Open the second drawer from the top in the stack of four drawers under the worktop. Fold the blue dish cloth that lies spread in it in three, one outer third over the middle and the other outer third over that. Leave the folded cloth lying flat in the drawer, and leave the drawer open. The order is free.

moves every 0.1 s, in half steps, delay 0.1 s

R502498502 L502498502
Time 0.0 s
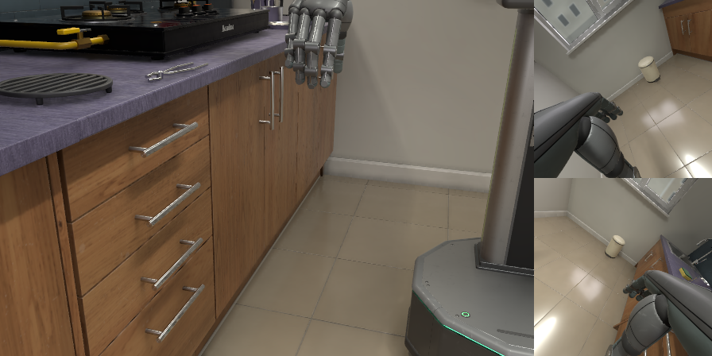C521 R525538470500600500470500405114t518487647i525624648m505625649r485625645l467623622e498488574 L675522347500600500530500595114t518513647i525376648m505375649r485375645l467377622e722529416

Rm500498500
Ri497500500m500477498r500488501l500497501
Ri495500500m500448482r500451492l502474508
Ri494500499m502435454r502430465l507437495
R502496502m503452449r503439437l509428462
Rm502479463r503471444l505453445 L504498500
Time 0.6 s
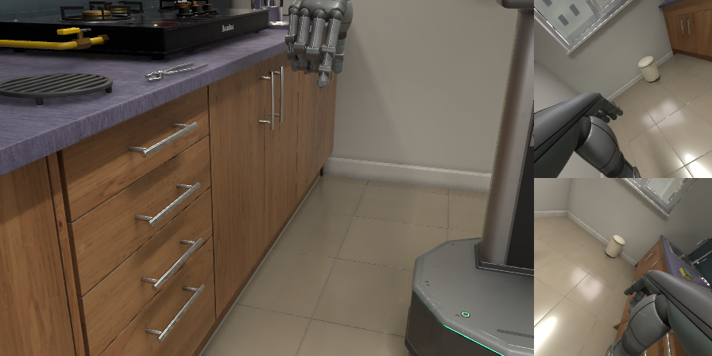C521 R525538470500600500470500405087t518487647i520621649m506562619r486563625l471577627e498489574 L675522347500600500530500595114t518513647i525376648m505375649r485375645l467377622e722529416

Ri499504499m501495485r501494468l502486454
Rm500498492l500500480
Ri499500500m500500494r500500497l501500495
R496504502502496502500t500503501i500494501l501500498
R488512501506488504500t500507501i500490501
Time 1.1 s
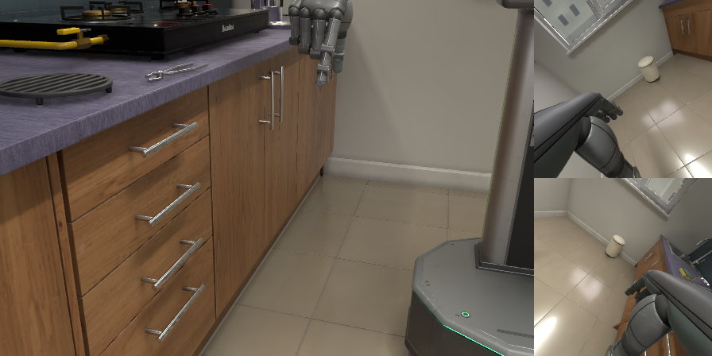C521 R525538470500600500470500405082t518487647i518622648m507552589r488548579l474546572e498488574 L676522347500600500530500595114t518513647i525376648m505375649r485375645l467377622e723529416

R478522500511480507500t500510501i500490500
R472528500515472507500t500511500i500490499
R466534499517468509500t500511500i500490500
R462538499519466510500t500511500i500490500
R462540501519466512500t500511500i500489500
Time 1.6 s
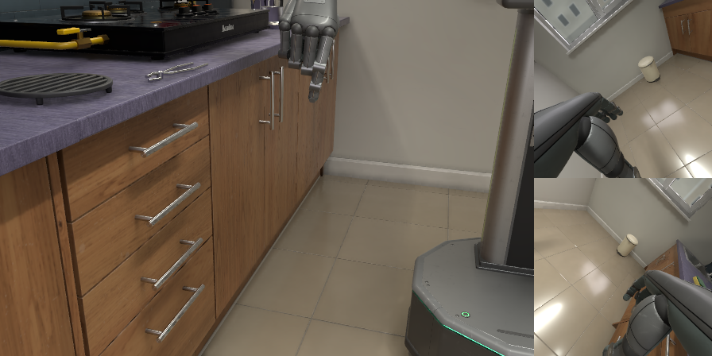C521 R518544470494599510488509401058t518502648i518605649m507552589r488548578l475546571e499494572 L676522347500600500530500595114t518513647i525376648m505375649r485375645l467377622e723529416

R462538501521464512500t500511500i500489500
R462540501521464512500t500511500i500489500
R462538499521464512500t500510500i500489500
R462540501519464512500t500510500i500490500
R462540501519464512500t500510500i500495500
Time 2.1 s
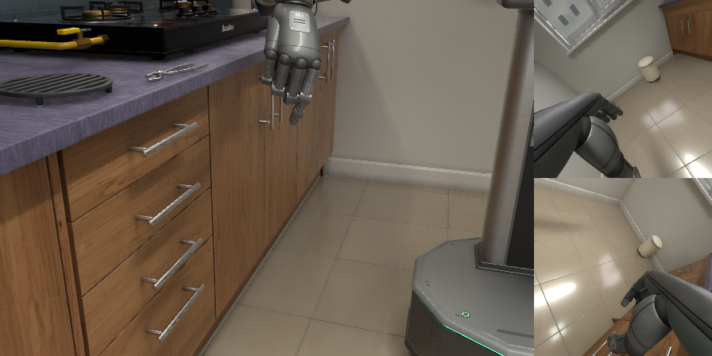C521 R508554470481596522514525404034t518519648i518588649m507552588r488548578l475546571e502507566 L676522347500600500530500595114t518513647i525376648m505375649r485375645l467377622e723529416

R464540501519464512500t500505500i500499500 L502498502
R464540501521466512500t501509498i501489498m500500498r500500499l500500498
R464540501521466512500t500499500i500499500m501500500r500500501l500500499
R464540501521464512500t499502500i499499500m500500501r500500501
R462540501519464512500t500509499i500493499m500500499r500500499
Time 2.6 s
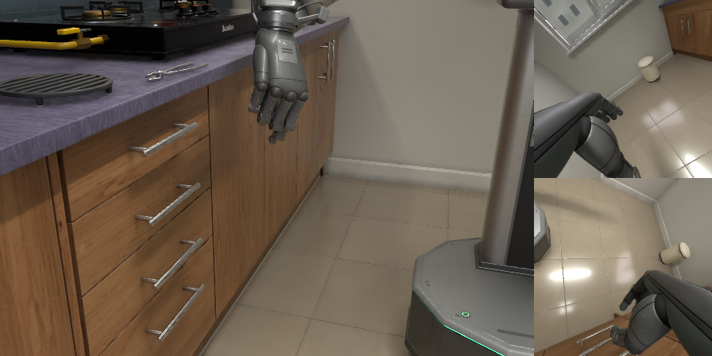C521 R499563470466589530536542417021t518528647i519580649m508552587r488548578l474546570e507519557 L676522347500600500530500595114t518513647i525376648m505375649r485375645l467377622e723529416

R464540503519464512500t502523494i503479494m500500496r500500496l501501497
R464540503519464512500t500499500i500501500m500500501r501500500l501500500
R464540503521464512500t499492502i498510502m500500502r500500501
R464540503521464512500l500500502
R462540503521464512500i499505501l500500501
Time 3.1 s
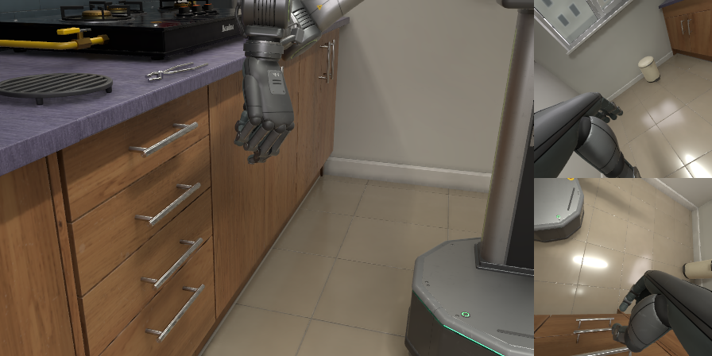C521 R489573471450581531553557438017t518531648i518580649m508552588r488548578l475546570e512528549 L676522347500600500530500595114t518513647i525376648m505375649r485375645l467377622e723529416

R464540503519464512500
R464540503519464512500
R464538503519466512500
R463538505519466512500
R467536505517470509500
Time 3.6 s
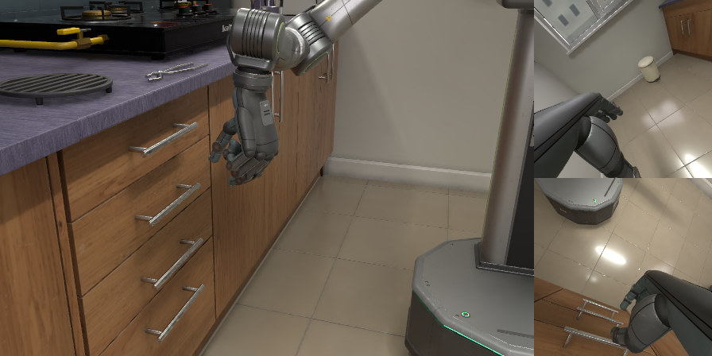C521 R479582471435571527562570464021t517529648i518582649m508552588r488548578l475546571e517535541 L676522347500600500530500595114t518513647i525376648m505375649r485375645l467377622e722529416

R474530504515474509500
R482518503509482507500
R492506501
R498500502502496502500
R502498500
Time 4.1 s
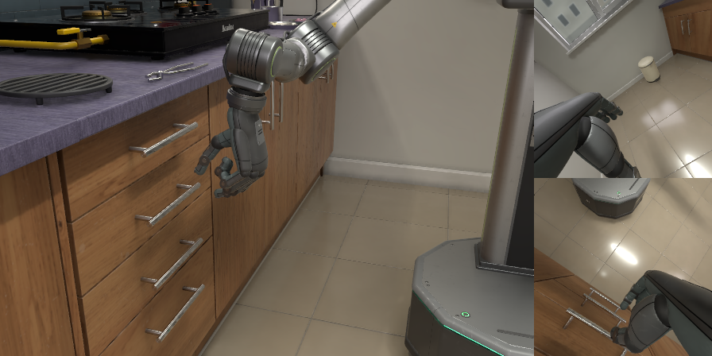C521 R474587471428566523563575480021t517529648i518582649m508552588r488548578l475546571e521539538 L676522347500600500530500595114t518513647i525376648m505375649r485375645l467377622e722529416

hold
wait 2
R502496502
R504494502
hold
hold
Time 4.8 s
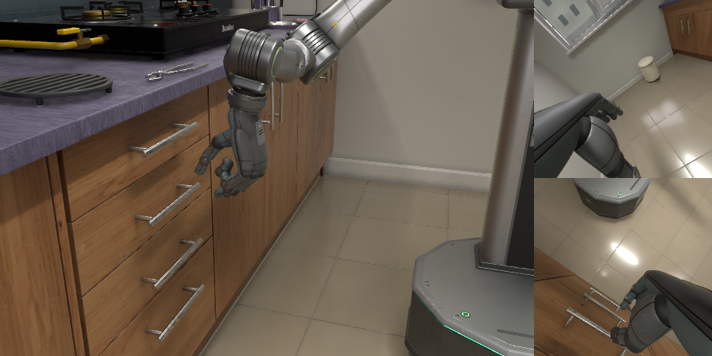C521 R474587471428566523563576480021t517529648i518582649m508552588r488548578l475546571e521539538 L676522347500600500530500595114t518513647i525376648m505375649r485375645l467377622e723529416

hold
R488506505t501502500i500499500
R473518510
R457530515
R449538516
R447538516498500500500
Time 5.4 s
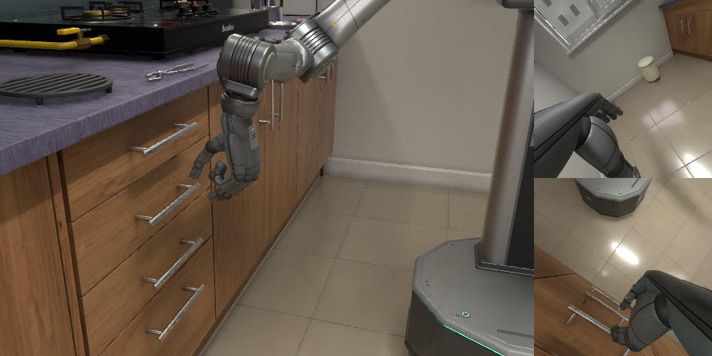C521 R470590472428566523563576480018t518530648i518581649m508552588r488548578l475546571e520538538 L676522347500600500530500595114t518513647i525376648m505375649r485375645l467377622e722529416

R449538516
R455532516
R463528515
R473522510
R481516507
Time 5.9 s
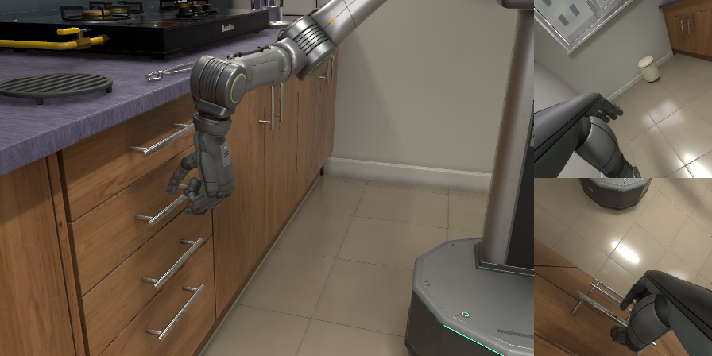C521 R458599476428566523563575480018t518531648i518581649m508552588r488548578l475546571e519536537 L676522347500600500530500595114t518513647i525376648m505375649r485375645l467377622e723529416

R492508503
hold
R502498502
Rt500502500i500499500
Rt500505500i500495500
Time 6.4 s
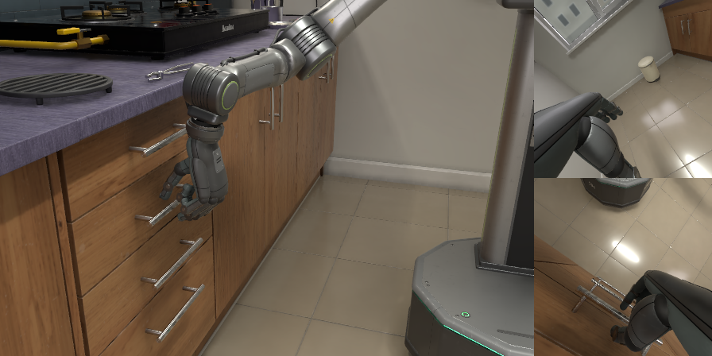C521 R456602476428566522563575480018t518531648i518581649m508552588r488548578l475546571e518536536 L676522347500600500530500595114t518513647i525376648m505375649r485375645l467377622e723529416

Rt500505500
Rt500505500i500495500
Rt500505500i500495500
Rt499505500i500495500
Rt499505500i500495500
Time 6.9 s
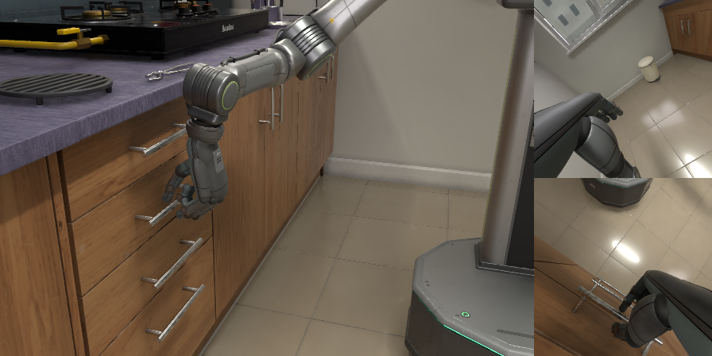C521 R456602476428566522563575480009t518537648i518576649m508552588r488548578l475546571e518536536 L676522347500600500530500595114t518513647i525376648m505375649r485375645l467377622e723529416

Rt499505500i500495500
Rt500505500i500495500
Rt500505500i500494500
Rt501500500i501494500
Rt500499499i501494500
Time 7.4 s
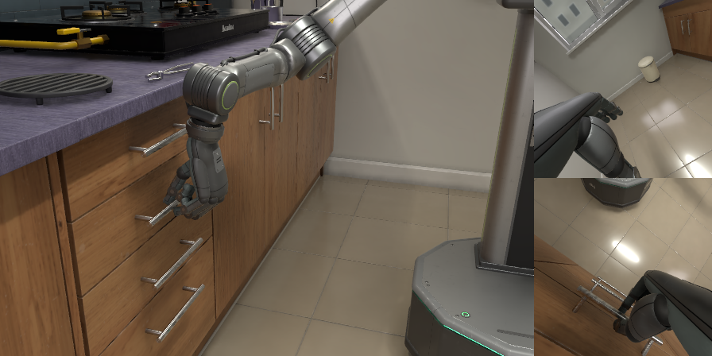C521 R455602476428566522563575480000t518543649i519568650m508552588r488548578l475546571e518536536 L676522347500600500530500595114t518513647i525376648m505375649r485375645l467377622e723529416

Rt501506498i501496499
Rt502522493i503483493m500500498r500500498l500500498
Rt504536485i506470484m500500496r500500496l501500497
R502496500t505542479i507464478
Rt505540480m500500496r500500496l501501497
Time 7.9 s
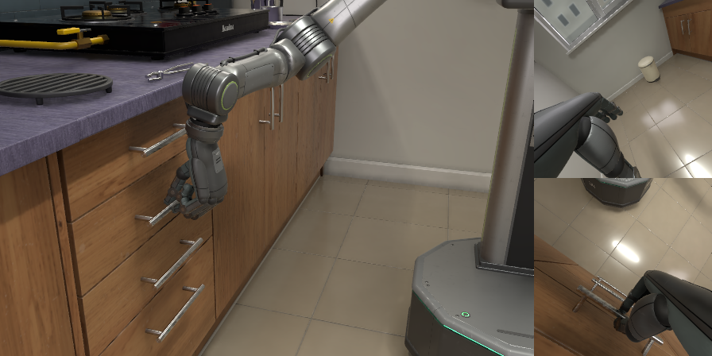C521 R455602477428566522563575480000t518545648i520562649m508552586r488548577l475546569e518536536 L675522347500600500530500595114t518513647i525376648m505375649r485375645l467377622e723529416

Ri507466480m500500496r500500497l501501497
Rm500500496r500500497
R510490499i506468481m500500496r500501497l500501497
R523490494
R539490489m500500496r500501497l500500497
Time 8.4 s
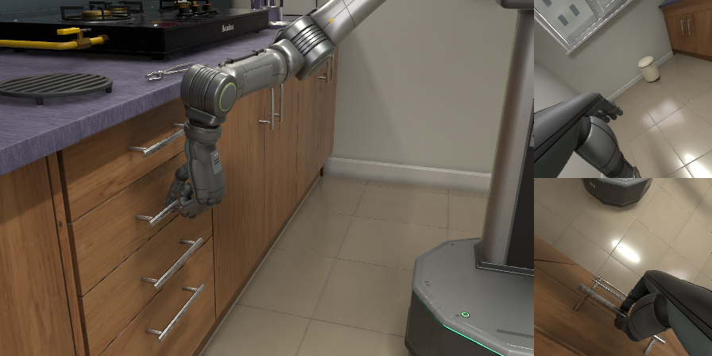C521 R455603477428566522563575480000t518548647i520560648m508552580r488548572l475548565e518536536 L675522347500600500530500595114t518513647i525376648m505375649r485375645l467377622e723529416

R566490479500500498500r500501497l500501497
R593490471498500496500
R617490463498500494500m500501498r499501498 L506500500
R623490462498500494500t505537481i507467480r499502499l500501499
R628492458498500494500
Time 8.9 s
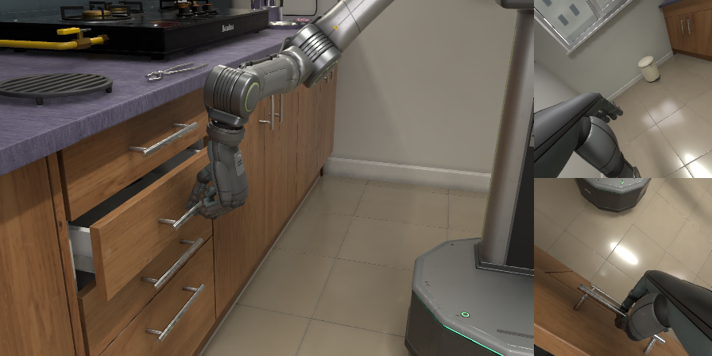C521 R468602473429567522564574479000t518549647i520561648m508552576r488549568l474549561e523541537 L676522347500600500530500595114t518513647i525376648m505375649r485375645l467377622e723529416

R630492458498500494500 L500498502
R632490456498500494500
R632490456499500492500
R632490456499500492500
R632490456498500494500 L504498502
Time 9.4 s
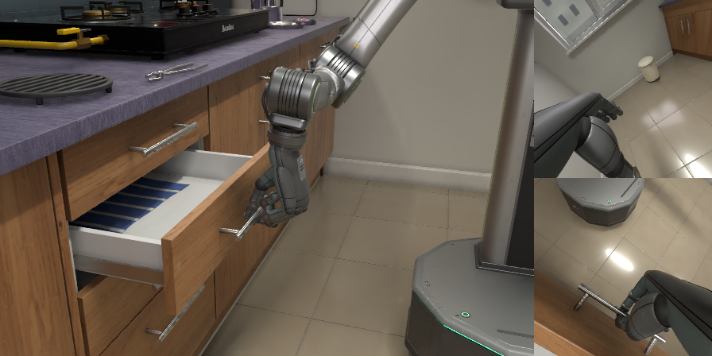C521 R496603464433571521567571478000t518549647i520561648m508553575r488551567l474550560e536552533 L675522347500600500530500595114t518513647i525376648m505375649r485375645l467377622e723529416

R632490456496500494500
R634490457496500494500
R634490457497500492500
R634488457499500492500
R632488456499500492500
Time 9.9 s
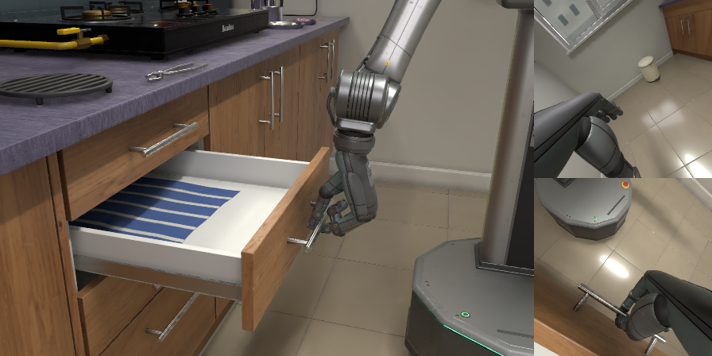C521 R524603455436575520571567477000t517549647i520561648m508553575r488551567l474550560e556562525 L675522347500600500530500595114t518513647i525376648m505375649r485375645l467377622e722529416

R632488458498500494500t505535482m500501499r500501499
R628488458496500494500
R621488462496500494500
R605488466
R589488471498498496500
